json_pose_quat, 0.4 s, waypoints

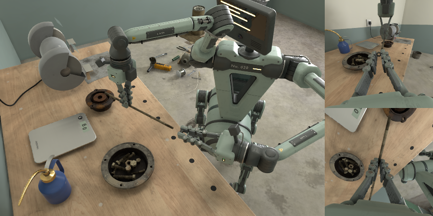R 507 -418 145, 0 0 -100, -94 35 0, 6. L 596 -190 142, -21 -97 -8, -96 19 22, 12. Camera 1079 -137 715, -70 -18 -69, -25 97 0
{"right": {"position": [0.507, -0.418, 0.145], "rotation": [0.001, 0.569, -0.822, 0.002], "gripper": 0.006}, "left": {"position": [0.596, -0.190, 0.142], "rotation": [0.574, 0.519, -0.518, 0.365], "gripper": 0.012}}

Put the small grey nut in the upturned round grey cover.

{"right": {"position": [0.449, -0.417, 0.099], "rotation": [0.000, 0.443, -0.897, -0.001], "gripper": 0.001}, "left": {"position": [0.610, -0.211, 0.142], "rotation": [0.390, 0.407, -0.646, 0.515], "gripper": 0.001}}
